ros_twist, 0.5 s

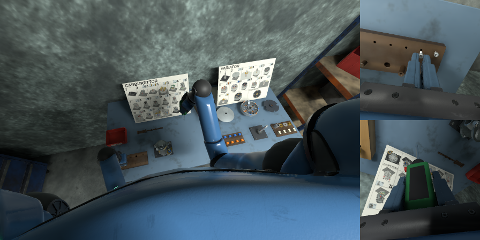R 483 -120 288, 24 21 -95, -65 76 0, 46. L 311 292 56, 0 0 -100, -1 100 0, 8. Base. Camera 93 -13 930, 45 -9 -89, -20 -98 0

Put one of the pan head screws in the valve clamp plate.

right_twist: {linear: {x: 0.000, y: 0.000, z: 0.000}, angular: {x: 0.00, y: 0.00, z: 0.00}}
right_gripper: {position: 0.032}
left_twist: {linear: {x: -0.002, y: -0.093, z: 0.054}, angular: {x: -0.04, y: 0.02, z: -0.22}}
left_gripper: {position: 0.000}
cmd_vel: {linear: {x: 0.000, y: 0.000}, angular: {z: 0.000}}
